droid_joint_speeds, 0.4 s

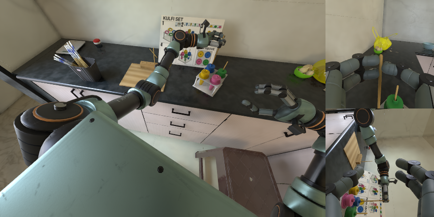R joints 22 23 107 112 -84 -52, 479 -103 251, 0 100 0, 0 0 100, 52, tips 0 -35 146, 12 34 147, -12 34 147. L joints 53 4 59 79 -60 26, 786 86 268, 58 -81 0, -81 -58 0, 1, tips 0 11 130, 12 -8 130, -12 -7 130. Torso joints 646. Base. Head 32 57. Camera 114 37 544, 46 29 -84, 53 -85 0

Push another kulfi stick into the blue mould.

[0.00, 0.00, 0.00, 0.00, 0.00, 0.00, 0.58, 0.000, 0.000, 0.000, 0.000, 0.000, 0.000, 0.000, 0.000, 0.000, -0.02, 0.01, -0.01, 0.02, 0.00, -0.03, 1.00, 0.000, 0.000, 0.000, 0.000, 0.002, -0.003, 0.000, 0.000, 0.000, 0.000, 0.000, 0.000, 0.000, 0.00, 0.00]
